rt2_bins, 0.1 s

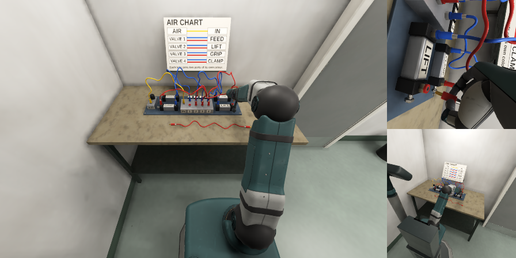R 763 -123 950, 46 -61 -65, 80 60 1, 1, tips 16 36 106, 18 57 108, 6 46 62. Base. Head 0 49. Camera 18 172 1473, 66 0 -75, -1 -100 0

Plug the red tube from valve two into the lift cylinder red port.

0 128 128 128 128 128 128 255 128 128 128 128 128 128 128 128 128 128 128 128 128 128
